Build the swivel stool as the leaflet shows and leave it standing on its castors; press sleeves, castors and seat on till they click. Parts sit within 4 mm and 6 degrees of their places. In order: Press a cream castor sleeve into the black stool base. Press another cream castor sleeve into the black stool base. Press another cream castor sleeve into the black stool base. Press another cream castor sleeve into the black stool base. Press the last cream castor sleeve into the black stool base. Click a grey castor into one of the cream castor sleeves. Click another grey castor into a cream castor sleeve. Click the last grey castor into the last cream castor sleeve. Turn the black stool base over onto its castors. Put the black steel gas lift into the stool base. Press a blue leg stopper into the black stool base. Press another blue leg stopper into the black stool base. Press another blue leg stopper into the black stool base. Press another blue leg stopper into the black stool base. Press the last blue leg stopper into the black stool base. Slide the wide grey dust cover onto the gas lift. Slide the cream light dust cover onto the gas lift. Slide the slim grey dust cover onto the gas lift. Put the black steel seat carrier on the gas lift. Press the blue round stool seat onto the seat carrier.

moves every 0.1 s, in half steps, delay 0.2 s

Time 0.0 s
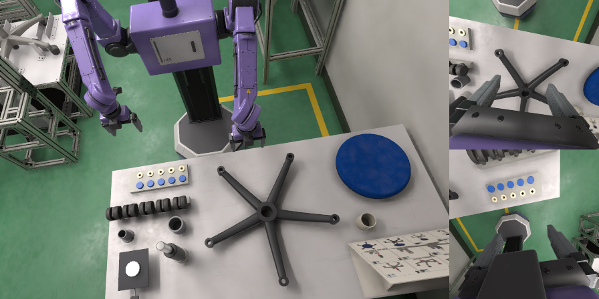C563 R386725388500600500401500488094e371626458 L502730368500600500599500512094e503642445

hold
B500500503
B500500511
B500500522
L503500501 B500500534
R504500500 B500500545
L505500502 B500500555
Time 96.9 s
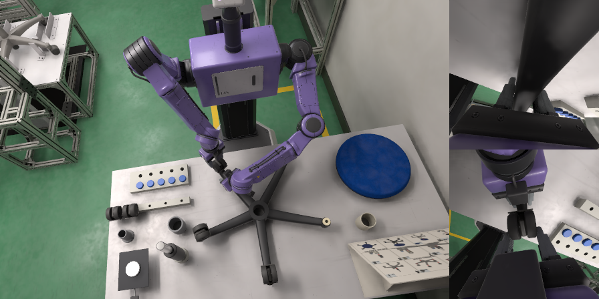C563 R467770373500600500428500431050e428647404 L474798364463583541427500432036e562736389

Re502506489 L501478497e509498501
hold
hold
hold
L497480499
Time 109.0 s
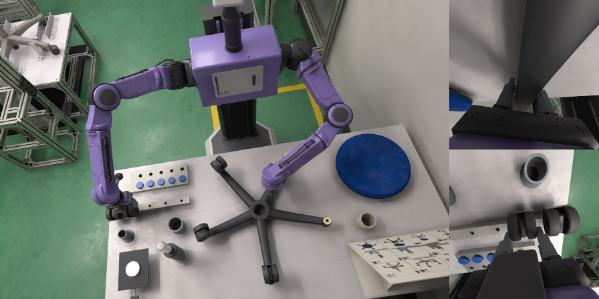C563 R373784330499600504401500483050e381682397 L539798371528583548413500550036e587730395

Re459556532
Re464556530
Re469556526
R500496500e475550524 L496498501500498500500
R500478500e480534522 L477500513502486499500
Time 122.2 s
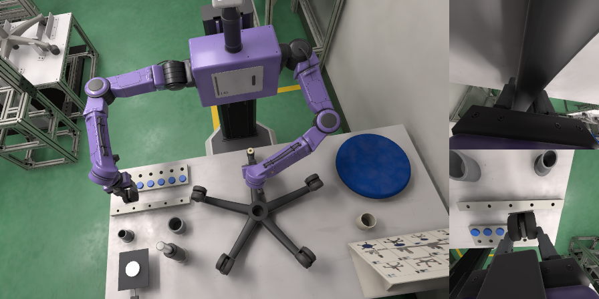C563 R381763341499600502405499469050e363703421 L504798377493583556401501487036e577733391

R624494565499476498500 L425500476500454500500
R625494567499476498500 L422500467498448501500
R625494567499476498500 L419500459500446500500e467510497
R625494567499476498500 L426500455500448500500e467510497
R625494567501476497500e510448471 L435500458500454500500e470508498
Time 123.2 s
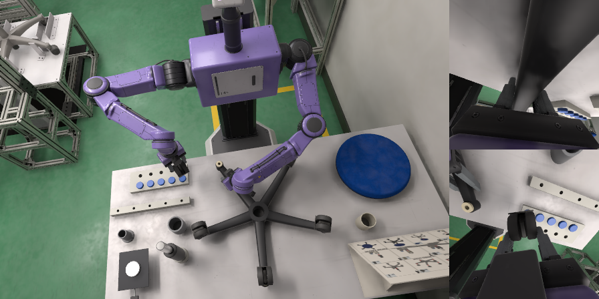C563 R434761369499600500421499438050e366695416 L475798364463583542425500433036e563736389

R619500527500486496500 L499500498
R612504510
R606506497
R589506493501498497500
R570504493
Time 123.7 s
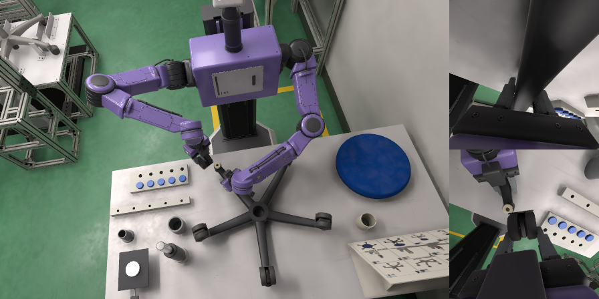C563 R455761374499600500427499431050e379679402 L475798364462583542426500432036e562736389

R543502495
R523500498
hold
hold
hold
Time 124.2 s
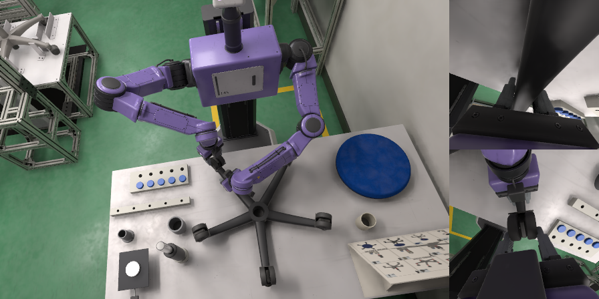C563 R466761372500600500428500431050e392673393 L475798364462583542426500432036e562736389

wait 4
R503502501
R505506502
R507508502
R508510504
R505512502e503508490
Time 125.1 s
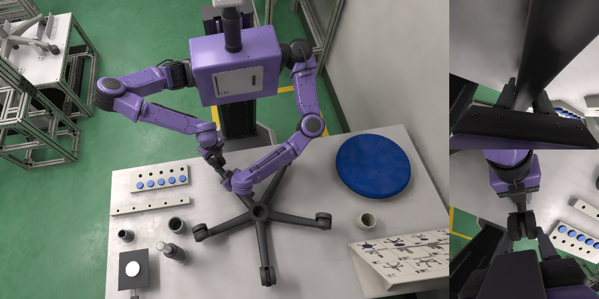C563 R467762373500600500428500431050e392673393 L475798364462583542426500432036e562736389

R503514503
R501514502
R500514500
R500514500
R502514499
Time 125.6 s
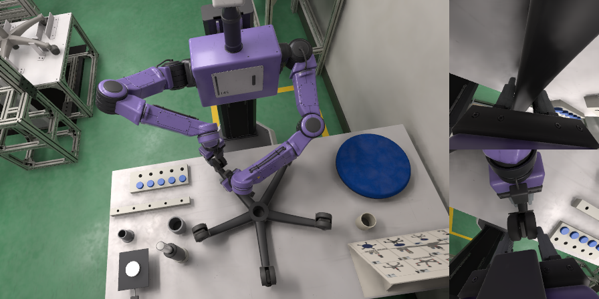C563 R467765373500600500428500431050e394674391 L475798364462583542426500432036e562736389

R502514499
R500514500
R501514502
R501514502
R501514502
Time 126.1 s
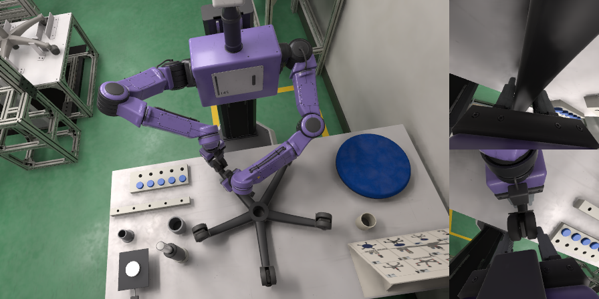C563 R467768373500600500428500431050e394675389 L475798364462583542426500432036e562736389

R500512500 L500494500
R500510500 L500490500
R500508500 L500486500
R501510502 L500482500
L500480500
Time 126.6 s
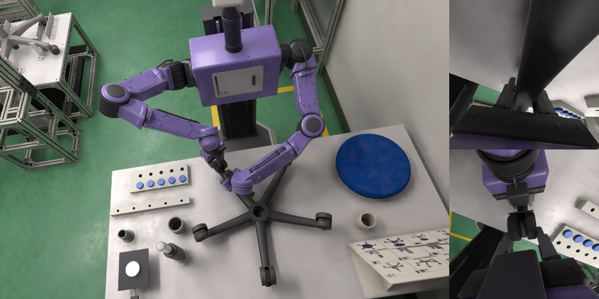C563 R468770373500600500428501431050e395676388 L475798364462583542426500433036e562736389

R499510503
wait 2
R498504501 L497486499
R499500503499500503514 L497492499
R499500503499500503513 L497496499
R499496503 L500500500
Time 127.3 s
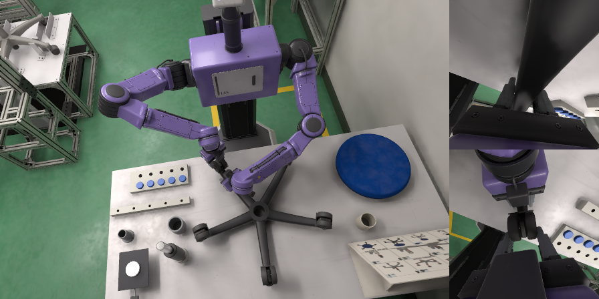C563 R468770373501600500428501431050e395676389 L475797364462583542427501432036e563735389

R500474500e493496509 L500506500
R505448496500500500484e491486516 L500504500498498501528
R526426478500506500500e510474511
R550416456500512500500e542462499 L504496499
R577422431500518500500e572462482 L512478491
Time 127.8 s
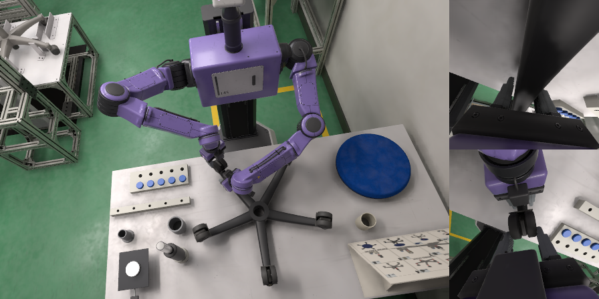C563 R468768373500600500428500431049e394675389 L474797364462583541427501432057e562735389

R593438417500520500500e593472468 L522456479
R591460417500518500500e591486464 L536432465
R582478427500516500500e583498465 L547412459504496499484
R471512526500494500500e470504511 L490520512500500500500
L473550525
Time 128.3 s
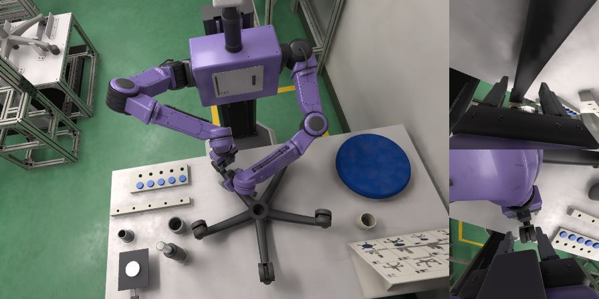C563 R482753360500600500421500439047e408668386 L477792361461583541427500431064e565733388

L464566535
hold
R501502502500500500500
hold
R502500499
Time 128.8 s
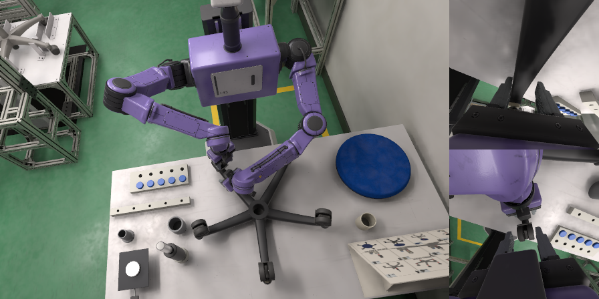C563 R477755363500600500422500437047e404669388 L475794363462583541427500431048e564734389

hold
hold
hold
hold
hold
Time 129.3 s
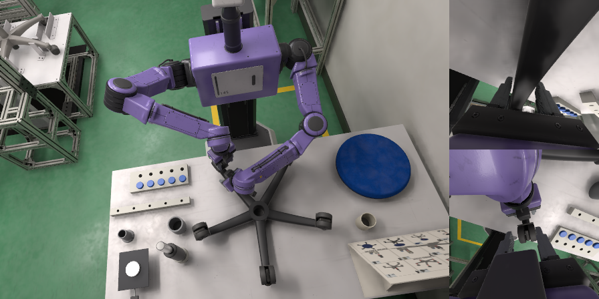C563 R478755363500600500422500437047e404669388 L476794363461583541427500431048e564734389

hold
hold
hold
hold
hold
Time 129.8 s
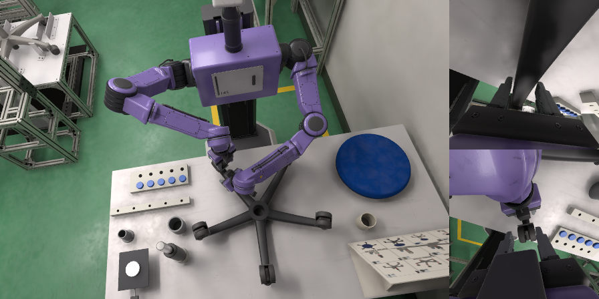C563 R478755363500600500422500437047e404669388 L476794363461583541427500431048e564734389

hold
L500500500
R505498502 L503496497500500500508
R525490506500502500500 L512476487
R550480509500506500500 L526452478502500499492
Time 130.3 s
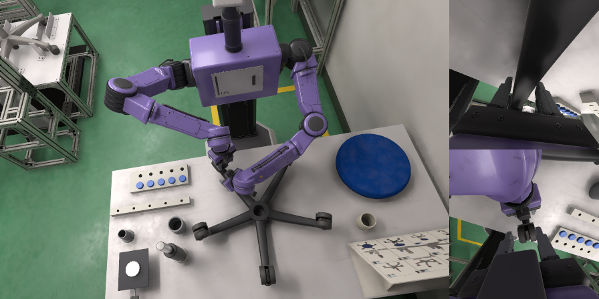C563 R478755363500600500422500437047e404669388 L476794363461583541427500431048e564734389

R586466513500510500500 L544424469506496500500
R612458516500512500500e598470487 L565410470515490501500e545460494
R623458510500514500500e608478488 L592410483534474500500e569468507
R620468501500514500500e606490487 L615418500553462500500e590478520
R603480485500512500500 L629428514566452501500e605484532
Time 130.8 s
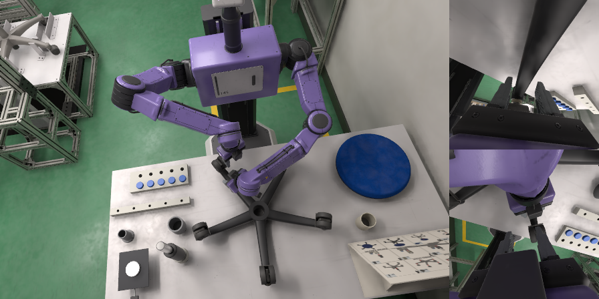C563 R489750365500600500419500441047e414665386 L482784358460582542429502430048e568728388

R588492474499510498500 L635432519573448501500e609484541
R578498456499510498500 L635432521575448500500e605486549
R570500440499512498500 L635432519575448500500e602486558
R557504430499512498500 L634432517575448502500e599486566
R544514424499510498500 L633434515575446502500e595486572
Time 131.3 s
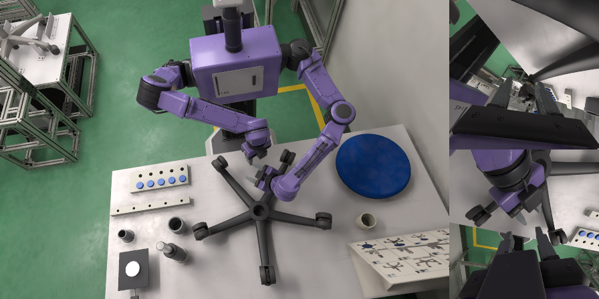C563 R510746362499600500415499448047e434665384 L507769360444560557454534418048e589724394

R529538421499510498500 L633434513575448502500e588482578
R515562420500510500500 L633434513575448502500e580484579
R505584421498508501500 L629436510573450503500
R498598426498508501500 L629440508571450502500
R494604432497506499500 L626442507571452502500
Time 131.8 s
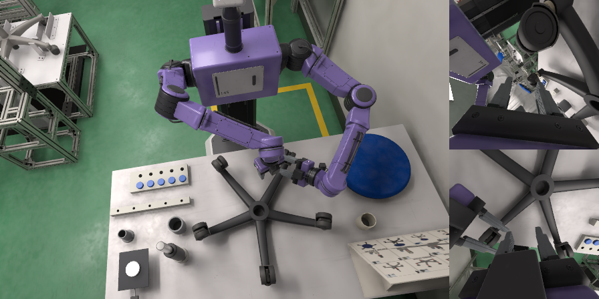C563 R520751347500600501411500454047e446673379 L534755363421530554483573434048e609721409

R490606433497508499500 L626442507569452502500
R491602435497506499500e522580479 L625442505569452502500
R491594440497506499500e521580482 L627444504569452502500
R493578451498504501500 L629444504569452502500
R493558464498504501500 L627448502569452502500
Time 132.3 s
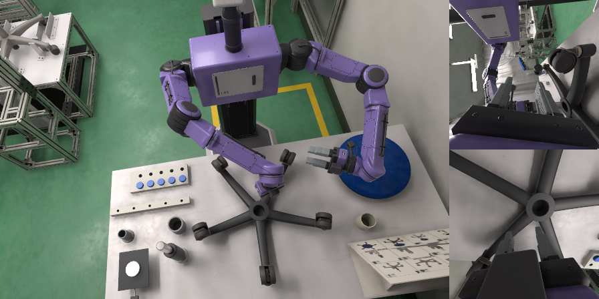C563 R519771333500600501409500459047e452687374 L560743364405507531499596474048e621716427

R496534478 L622448502565454502500
L614454503558456502500
L592462502547466500500
L566474501534474500500
L537486501520486501500
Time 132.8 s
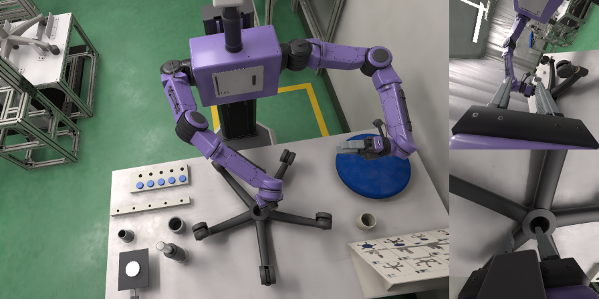C563 R519782326499600500408499461047e456698373 L586732364400499499499598520048e627712445

hold
hold
R498500501
hold
hold
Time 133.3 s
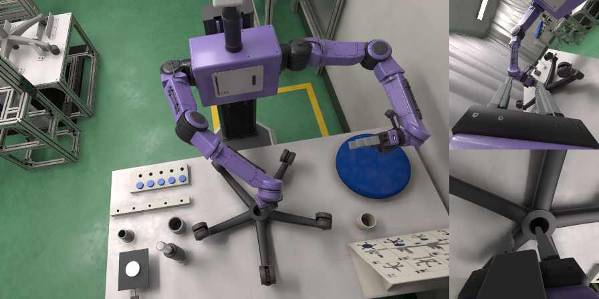C563 R519782326499600500408499461047e455698373 L595729365401500487495594535048e627711451

hold
R498516501500502500500
R499532503
R498546505502504499500
R499550503
R499552503
R500552500
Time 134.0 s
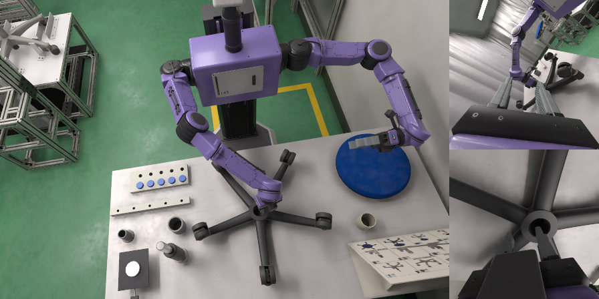C563 R518786327499600500407499462047e456700373 L595729365401500487495594535048e627711451

R500546500
R500538500
R500524500
hold
hold
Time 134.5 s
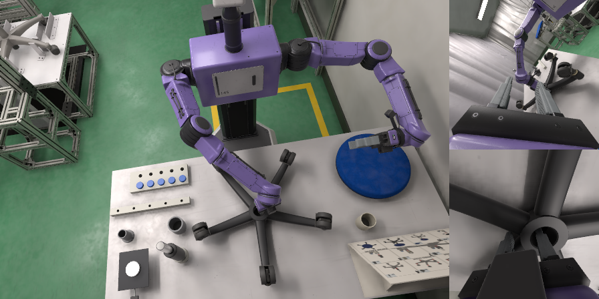C563 R518796327500600501407500463047e458706373 L595729365401500487495594535048e627711451

hold
R498500501498500501460
R500500500498500501460
R498500501500500500463
hold
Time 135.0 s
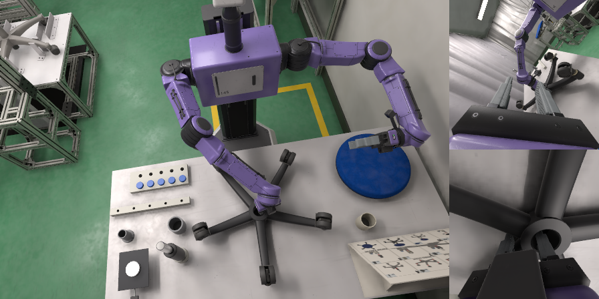C563 R518798327500600500407500463037e458707373 L595729365401500487495594535048e627711451

hold
hold
R499480503e489492498 L478498491
R499458503499500498500e482472496 L451498482
R499428503500500494500e468450495 L411494467502500499500
R496400500500500489500e456434495 L382492458
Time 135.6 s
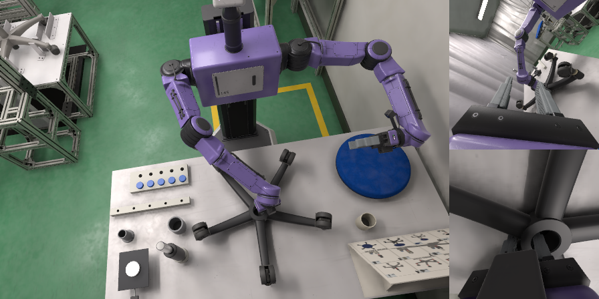C563 R518798327500600501407501463036e458707373 L594729364401500487495594535048e627711451

R494366507501500480500 L361490451
R493348509502500470500 L350492446
R491338510503500461500 L345492444e487504436
R488340513504500458500 L344492442502500499500e483506430
R488346513506502457500 L345492444e478508423
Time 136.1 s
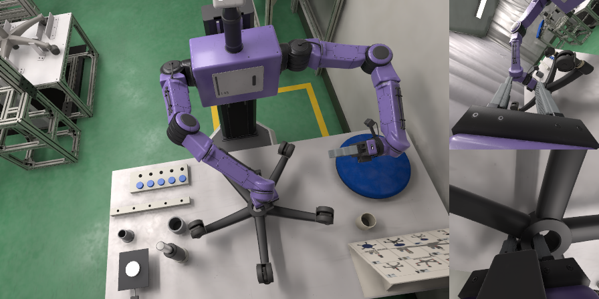C563 R518780328513599502408513463036e446695371 L572728355401500488495593536048e626711445

R488352513506502457500 L350492445502498499500e472508419
R488360513505502456500 L362494450e469506422
R486366514505500456500e406494517 L380494457
R485372512505500456500 L407494466
R485378512505500456500 L432494476
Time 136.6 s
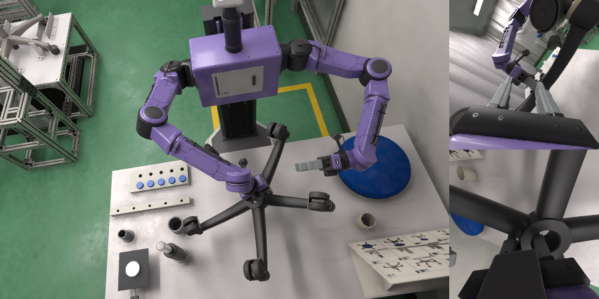C563 R516752330545589506418544464036e423686373 L541727343401500488496593537048e622712428

R484384510505502456500 L461496487
R484392510505502456500
R484400510506502457500
R484412510504502458500
R484422508504502460500e451538516
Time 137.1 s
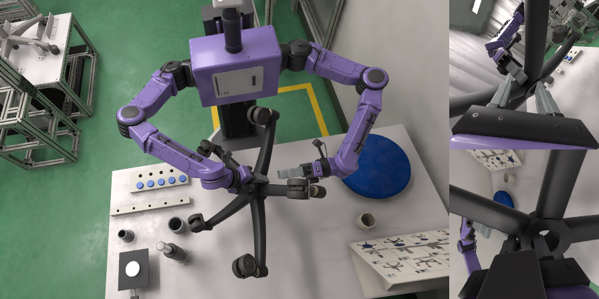C563 R513730332573568510438571467036e405689376 L527726338401500487496593537048e618713420

R484432508504502460500e456544514
R483440506504500460500e466546511
R485450506505500462500
R485460506506500464500
R485468506507502466500
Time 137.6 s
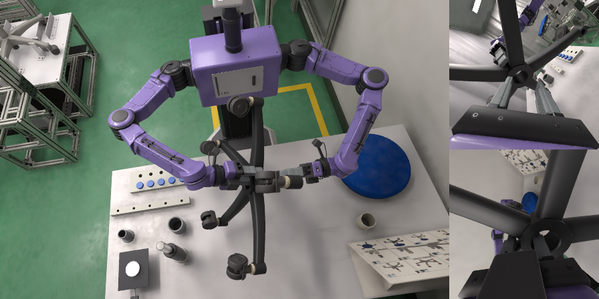C563 R510714334592536513469590470036e394701380 L527726338401500487495593537048e618713420

R487476505505502466500
R487482505503502469500
R489488504503500473500
R491490503504500477500
hold
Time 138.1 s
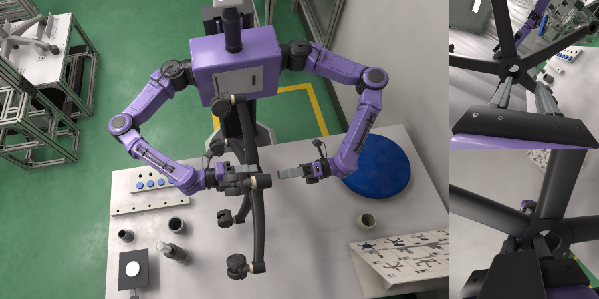C563 R508710334599511513493596474036e390710382 L527726338401500487495593537048e618713420

R496494501501500497500
R499494503500500504500
R500492504
hold
R500494504
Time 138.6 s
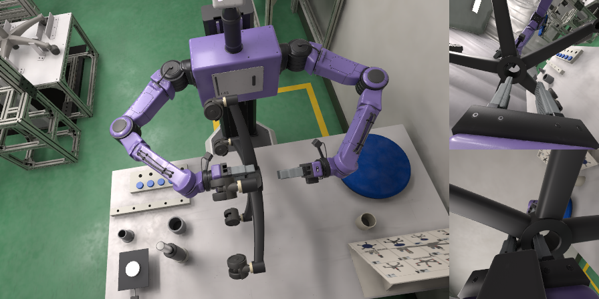C563 R506709334599501513503597477036e389714383 L527726338401500487495593537048e618713420

hold
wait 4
R500492506 L500496504
R501492508 L500496506
hold
hold
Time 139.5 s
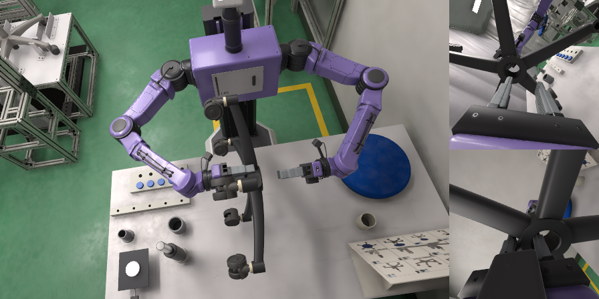C563 R506709334599501513502597476036e389714383 L527726338401500487495593537048e618713420

hold
hold
L477498502
L453500500
L430500500503500501500
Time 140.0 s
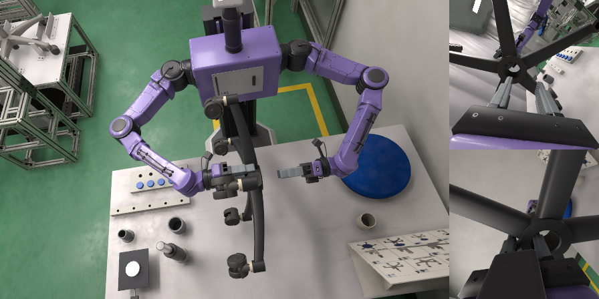C563 R507709334599501513502597476036e389714383 L527726338401500487495593537048e618713420

L422502497503500501500
L427500497
L435500496
L444498499
L452498498
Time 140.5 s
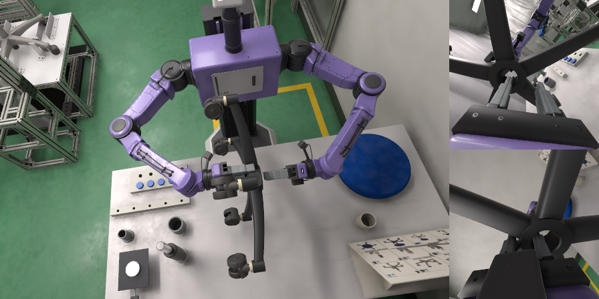C563 R507709334599501513502597476036e389714383 L514727337401500487495592538048e614713414

L468498501
hold
hold
hold
L501498504500500500460
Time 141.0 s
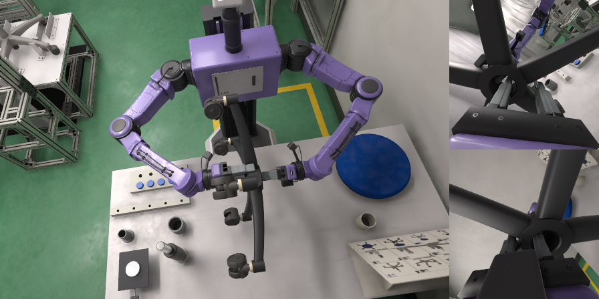C563 R507709334599501513502597476036e389714383 L506727336401500487495592538048e611714410

L501498502500500500460
L499498503500500500460
hold
hold
hold
R500494504499500503500
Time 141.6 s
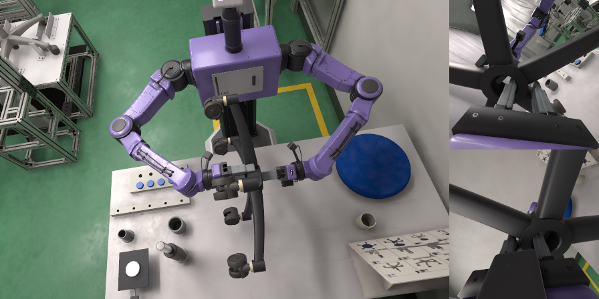C563 R507709334599501513502597477036e389714383 L506726336401500487495592538034e610714410

hold
hold
R500494504499500503500
R501498504499500498514 L501498504
R501498504499500498512
hold
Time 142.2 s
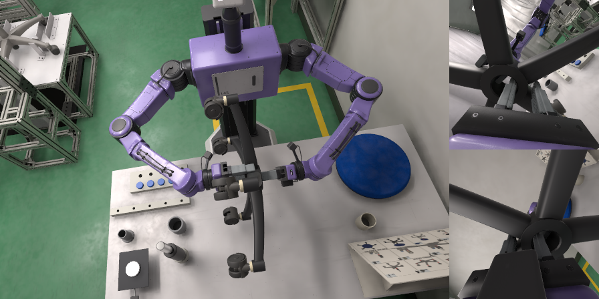C563 R506710334599501513502597477036e389714383 L506726336401499487494592538034e610714410

hold
R491498503496500501500
R468496499496500500500
R438496495
R404496488
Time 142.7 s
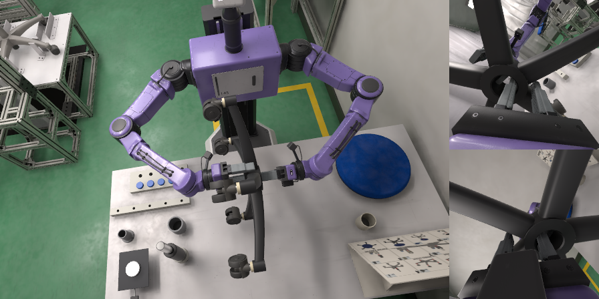C563 R506709335599501513502597477048e389714383 L506727336401503487497592539034e611713410

R383498483499502503510
R370498477496506508500
R374504470495510521500 L512488504499500503500
R393510463493518539500 L523482504497500492500
R407516451491524557500e476458528 L541482502499500479500
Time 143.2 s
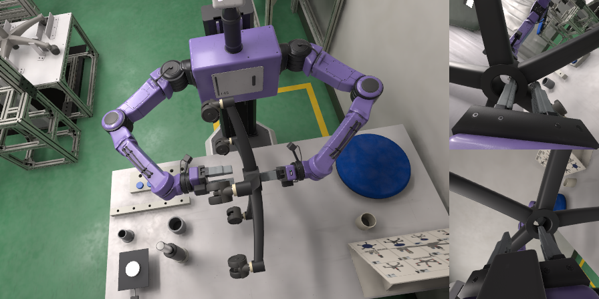C563 R486709331599502512501597475058e381713390 L506728336401504487498592540034e610712410

R418516445490528565500 L558480500499498468500
R427514441491528567500 L564476500500498466500
R430512443490528561500 L562476501500498466500
R432510444491526557500 L559470499500498466500
R428510443490524555500 L557474498500498466500
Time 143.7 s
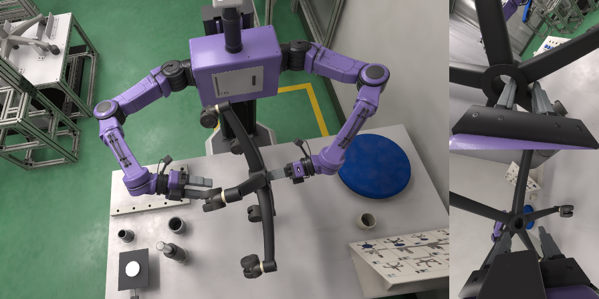C563 R467712319590544493456586473058e376703395 L517726336406532487523587544034e613698414

R428510443492524554500 L555480499500498464500
R427508441491522552500 L549494499501500463500
R428510443491522552500e524468483 L544504497501500461500
R426512444491522552500e525470482 L535512496501500463500
R424522445491524557500e527472481 L528522494501500461500
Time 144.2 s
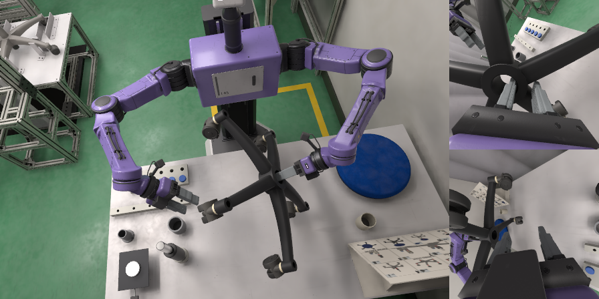C563 R454714308568570478427565478058e379696394 L528725336420559488547574548034e611687417

R422536444490528561500e529472481 L519530493503498463500
R425548447490528565500e531476480 L512540493505500462500
R426558450488528566500e530482478 L505550492505500462500
R435556456490526561500 L499558492504500460500
R447548466490520548500 L491566493504500460500e440482458
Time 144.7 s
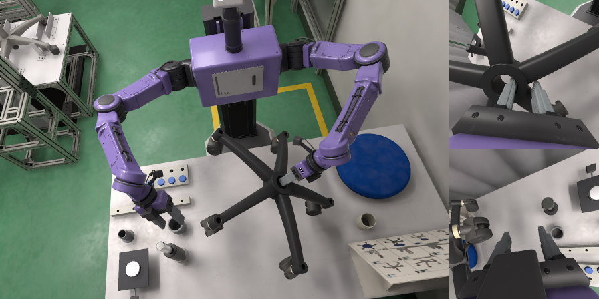C563 R438721296530588464405528491058e384691390 L533733334445583491569551552034e603677413

R465532479493514534500 L484568491504500460500e431490453
R479518491 L480572492506500464500
L478572491505500466500
L476572492503500469500
L476568494504500471500
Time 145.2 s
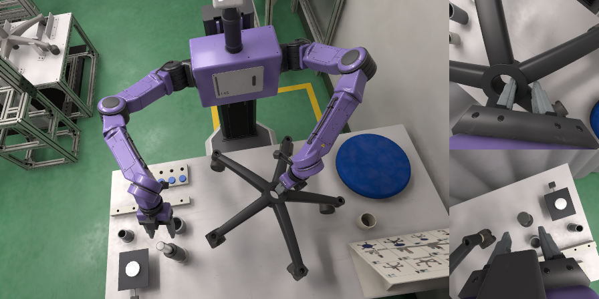C563 R430728290500591458400501502058e389689386 L531749332477597496580521556034e588672404

L478562493503502473500
L480554497503502480500
L485542495500502487500
L491532499500500494500
L498524501e498520488
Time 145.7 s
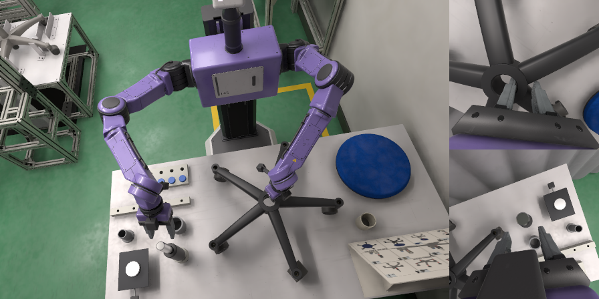C563 R429729290499591458400500502058e389689386 L527765330499600501583500556034e570674395

L499520503e502518489
Le504514492
hold
hold
hold
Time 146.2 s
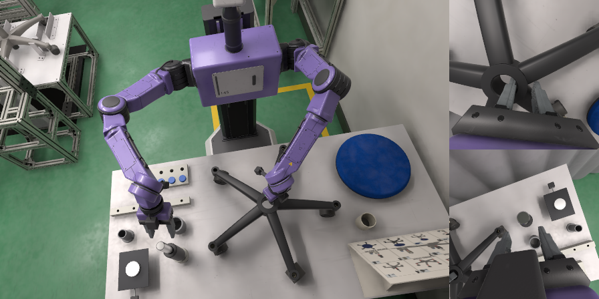C563 R430728290499591458400500502058e389688386 L526769330500600500583500556034e568678392

hold
hold
hold
R501500497
R500502496
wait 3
L500490500500500500500
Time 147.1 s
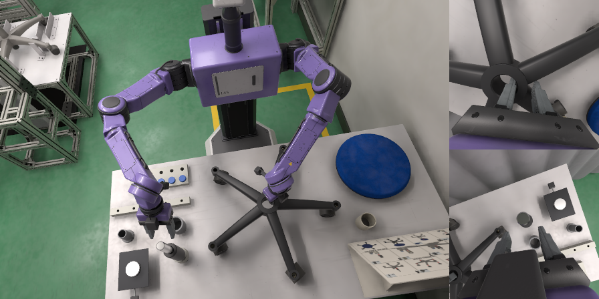C563 R429729290499591458400500502058e390689386 L526769330500600500583500556034e569678392

hold
hold
hold
hold
hold
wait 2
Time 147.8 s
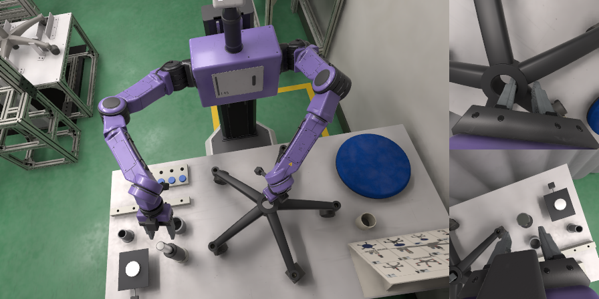C563 R430729289499591458400500502058e390689386 L526769329500600500583500556034e569678392

hold
R499500503 L499488503500500500514
R499514496 L499498503
R496530489
R495546481500502500500 L500492504502500499500
R495552474 L500482506
R496546467 L500464506
R497536463 L501448504
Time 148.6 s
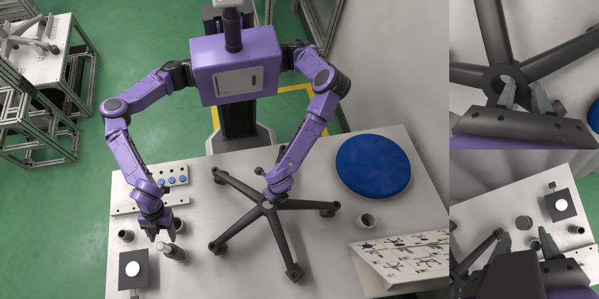C563 R429734287499591458400500502058e390690385 L526769329500600500583500556034e568678392

R500524464 L501454504
R500520466 L500464500
R500512477 L500480500
hold
hold
